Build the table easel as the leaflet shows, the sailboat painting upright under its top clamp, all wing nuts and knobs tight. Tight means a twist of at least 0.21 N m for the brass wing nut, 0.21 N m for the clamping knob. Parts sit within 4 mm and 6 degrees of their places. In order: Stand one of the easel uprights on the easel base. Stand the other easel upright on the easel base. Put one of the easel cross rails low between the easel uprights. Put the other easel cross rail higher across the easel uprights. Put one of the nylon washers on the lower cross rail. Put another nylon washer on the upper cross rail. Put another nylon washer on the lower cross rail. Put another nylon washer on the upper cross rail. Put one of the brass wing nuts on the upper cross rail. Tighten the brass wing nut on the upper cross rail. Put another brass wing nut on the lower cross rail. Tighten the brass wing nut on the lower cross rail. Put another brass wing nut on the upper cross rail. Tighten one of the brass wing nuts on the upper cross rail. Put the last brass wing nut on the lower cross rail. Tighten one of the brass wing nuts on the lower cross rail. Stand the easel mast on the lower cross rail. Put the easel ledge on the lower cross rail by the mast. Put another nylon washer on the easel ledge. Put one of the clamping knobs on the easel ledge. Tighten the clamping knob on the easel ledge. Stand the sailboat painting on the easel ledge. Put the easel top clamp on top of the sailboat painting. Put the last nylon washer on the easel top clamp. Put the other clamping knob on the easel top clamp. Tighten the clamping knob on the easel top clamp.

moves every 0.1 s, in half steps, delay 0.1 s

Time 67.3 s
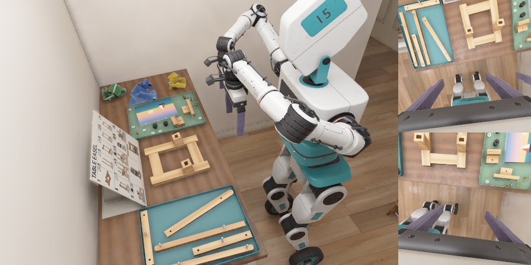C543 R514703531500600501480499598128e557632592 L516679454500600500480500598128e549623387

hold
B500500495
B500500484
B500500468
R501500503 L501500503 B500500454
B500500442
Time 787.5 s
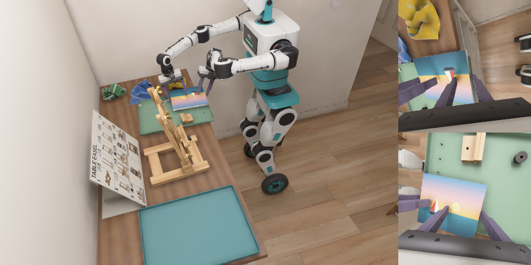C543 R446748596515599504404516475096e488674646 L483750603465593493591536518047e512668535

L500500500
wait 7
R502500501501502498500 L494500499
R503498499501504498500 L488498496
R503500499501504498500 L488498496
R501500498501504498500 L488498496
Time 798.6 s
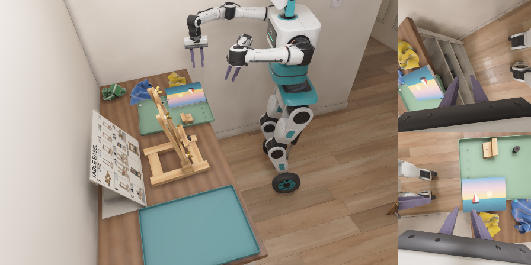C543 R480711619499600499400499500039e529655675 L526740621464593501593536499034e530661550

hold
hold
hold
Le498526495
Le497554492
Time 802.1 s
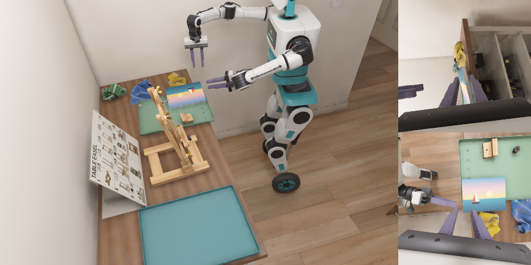C543 R480711619499600500400499500039e529655674 L490748625403516516517598506033e535697553

L481512506505504525500e526550502
L487508504503502517500
L493504501501502512500e513524500
L496502500
hold
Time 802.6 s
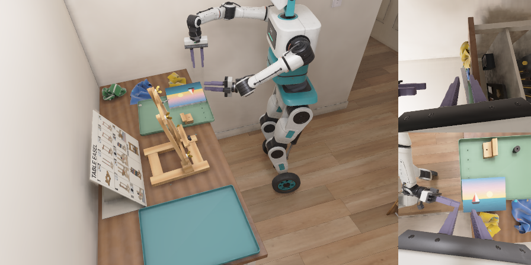C543 R480711619499600500400499500039e529655675 L487751625402497519498600508030e541708553

L500500500500500500500
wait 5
L498500499
hold
L498500499
hold
hold
hold
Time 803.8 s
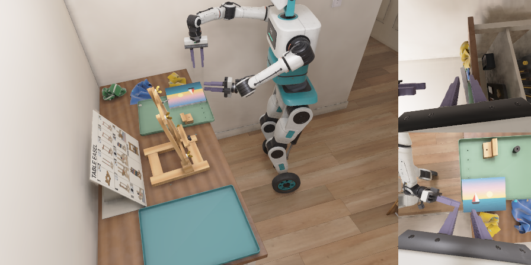C543 R480711619499600500400499500039e529655675 L486751625402497519498600508030e541709553

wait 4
L497500501
L492500503e505510494
L487500504
L481500502e505510494
L476498503
L474500503
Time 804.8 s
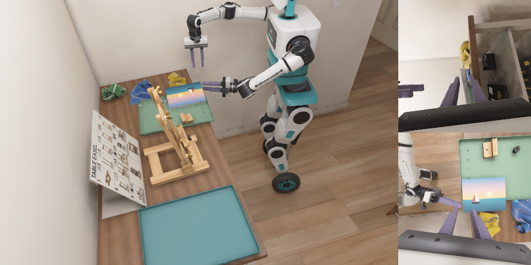C543 R480711619499600500400499500039e529655674 L483751626402497518498600508030e542710552

L475498505
L475500505
L475500505
L475498505
L477498506
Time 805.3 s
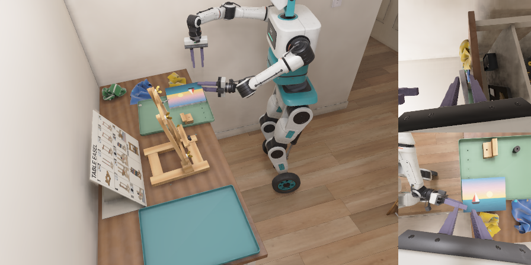C543 R480711619499600500400499500039e529655674 L476751627402497519498600508030e542710553

L479498505
L487498504
L489498504
hold
hold
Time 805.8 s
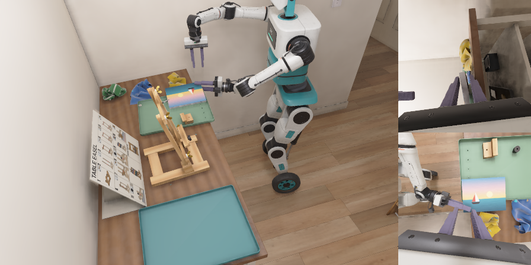C543 R480711619499600500400499500039e529655674 L471750628402497519498600508030e541709554

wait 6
L500500500500500500495
hold
hold
L500500500500500500495
hold
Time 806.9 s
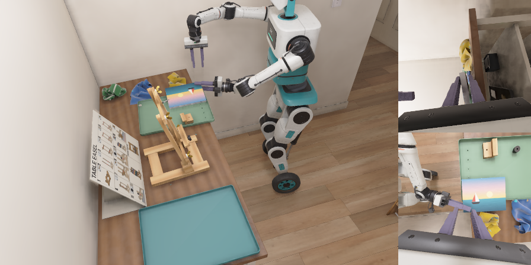C543 R480711619499600500400499500039e529655674 L471750628402497519498600508025e541709554

L500500500500500500495
hold
L500500500500500500495
hold
L500498500500500500496
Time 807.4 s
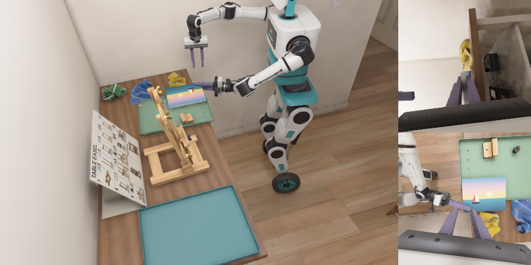C543 R480711619499600500400499500039e529655674 L471750628402497519498600508013e541709554

hold
L500500500499500502497
L500500500499500502504
hold
hold
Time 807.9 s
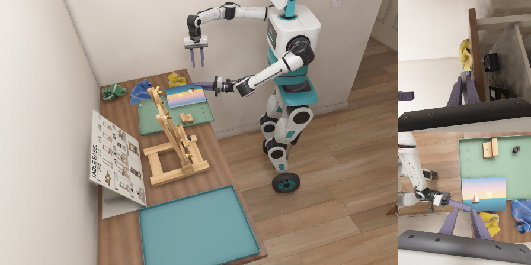C543 R480711619499600500400499500039e529655674 L471750628402497519498600508012e541709554

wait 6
L500496500
L500494500
L500488500
L500482500
L500478500e492484498
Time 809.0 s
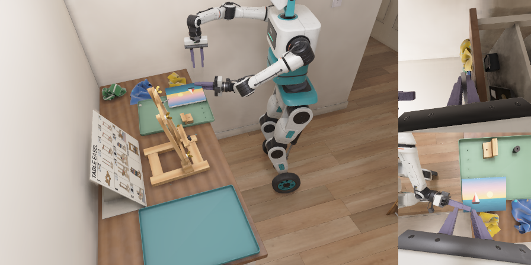C543 R480711619499600500400499500039e529655674 L471749628402497519498600508011e541709554

L498476499
L499476502
L500478500
L500478500
L498478499
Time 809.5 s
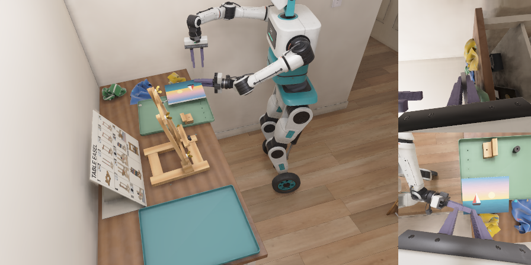C543 R480711619499600500400499500039e529655675 L471743628402497519499600508011e539705552

L497480501
L497482501
L500486500
L501490498
hold
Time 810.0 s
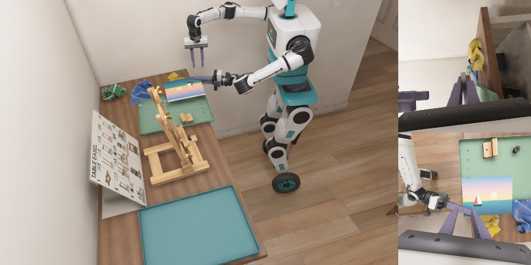C543 R480711619499600500400499500039e529655675 L471738628402497519499600508011e538703551

hold
hold
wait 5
L500496500
L500492500
L500486500
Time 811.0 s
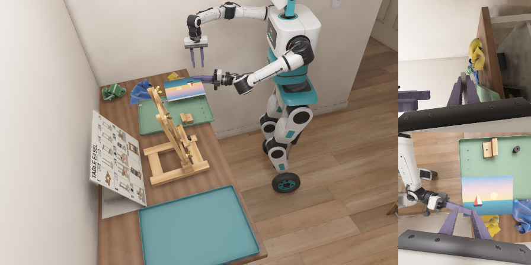C543 R480711619499600500400499500039e529655675 L471737628402497519498600508011e538702550

L500484500
L499482497e494486499
L501482498
L501488498
L499492497
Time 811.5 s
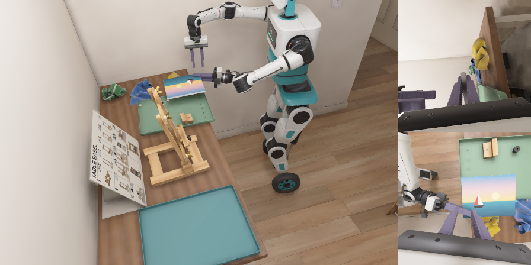C543 R480711619499600500400499500039e529655675 L471733628402497519499600508011e537700549

hold
hold
hold
B496500504
B484500516
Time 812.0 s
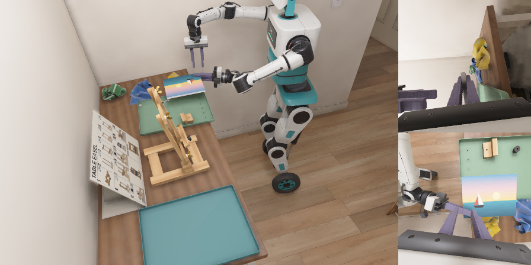C543 R480711619499600500400499500039e529655675 L471733627402497519498600508011e537699549

B468499532
R506496496 B456498544
R506496496 L506496496 B452498547
B457499542
B470499530
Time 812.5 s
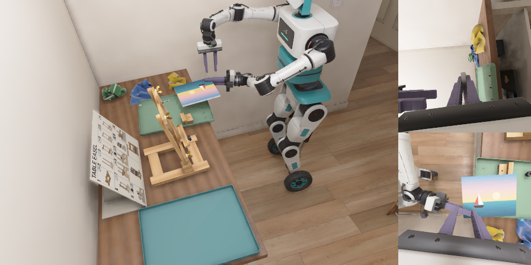C543 R501711601499600500401499486039e540655664 L491733608400497505497600508011e562699540

L496500503 B487499514
R494502504 L496502504 B499500507
B502500511
B501500522
R504498496 B500500532
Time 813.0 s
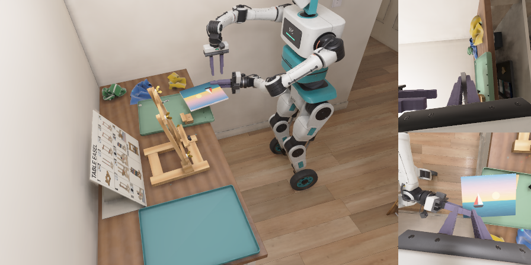C543 R507711594499600499402499480039e545655659 L496733600400497499497600508011e576699537

L501498498 B500500541
L497500496 B500500550
L499500497 B500500557
R503500499 B499500563
L503500499499498502500 B499500569
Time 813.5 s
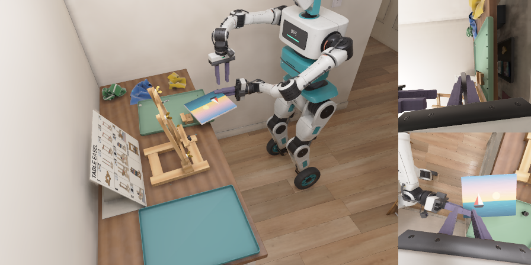C543 R514711569500600499407499463039e539655641 L502733574402497481495600507011e590699526

R501500498 B500500574
L500498500 B500500577
B500500579
B500500580
B500500580
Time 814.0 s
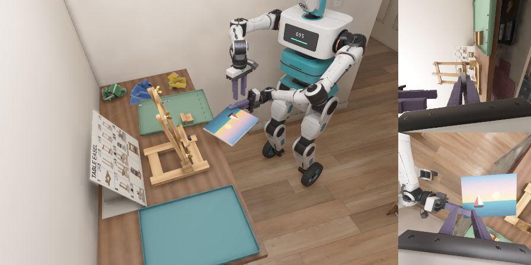C543 R533711534500600499422499438039e537655611 L521733535412496453493600505011e618700515

B500500579
B500500576
B500500572
B500500567
B500500561
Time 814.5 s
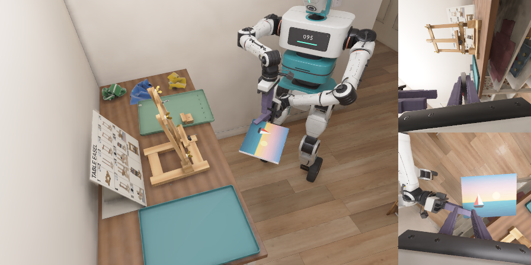C543 R562711506500600499443499418039e544655580 L550733503429496430492600503011e649699512

B500500553
R499500502 B500500546
B500500538
L497500501 B500500528
R497500501 B500500518
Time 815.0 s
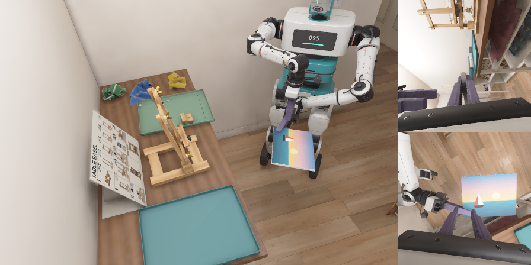C543 R583711493500600499458499409039e553655562 L572733488443496418491600502011e669700515

B500500509
L499498502
hold
hold
L500500500
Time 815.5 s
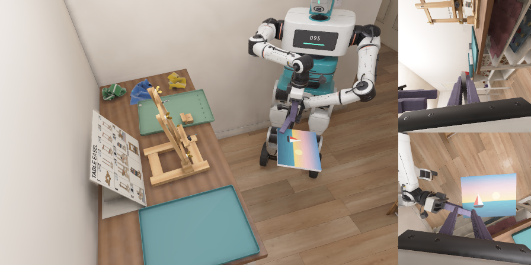C543 R586711492500600499461499408039e554655559 L574732486445496417491600501011e672700516

L500500500500502500500
hold
hold
L500500500498500499500
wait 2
R495502506
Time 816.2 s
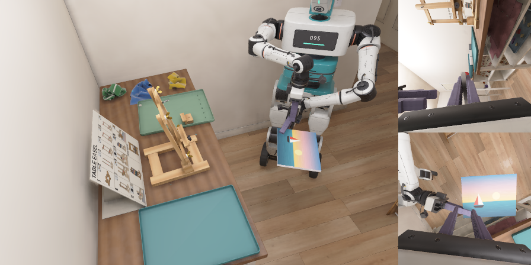C543 R586711492500600499461499408039e554655559 L574733486444497417492600502011e672699516

R489504517
R476508530
R465510543
R457514554
R455516562
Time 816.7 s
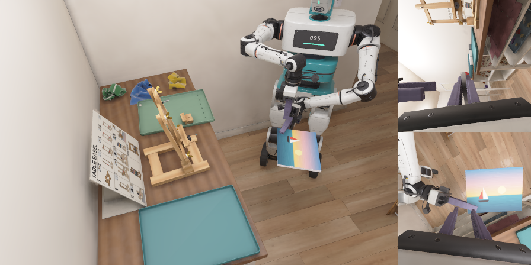C543 R580713499500600499461499408039e545656563 L574733486444497417492600502011e672699516

R454516564
R453516561e440506552
R454518560
R455518562
R454518564
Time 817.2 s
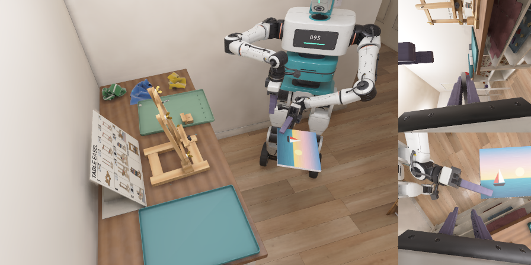C543 R567718516500600498461498408039e527659577 L574733486444497417492600502011e672699516

R451516565
R451516562
R451516562
R451516562
R451514561e471502571
